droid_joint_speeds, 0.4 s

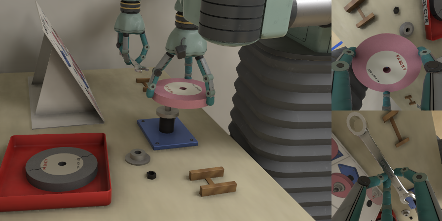R joints 87 50 -91 104 -126 106 71, 488 -271 123, 0 -1 -100, -64 77 0, 9, tips 0 -5 145, 24 12 146, -5 3 145. L joints 90 26 -89 122 -126 111 70, 388 73 156, 0 1 -100, 99 17 0, 142, tips 0 80 147, 68 -39 147, -69 -40 147. Torso joints 428. Base. Camera 590 954 493, -17 -90 -40, -99 16 6

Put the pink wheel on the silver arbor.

[0.00, 0.00, 0.00, 0.01, 0.00, 0.00, 0.01, 0.89, 0.000, 0.000, 0.000, 0.000, 0.000, 0.000, 0.000, 0.000, 0.000, -0.01, -0.30, -0.02, -0.31, -0.01, -0.02, 0.00, 0.10, 0.000, 0.000, 0.000, 0.000, 0.000, 0.000, 0.000, 0.000, 0.000, 0.000, 0.000, 0.000, 0.000]
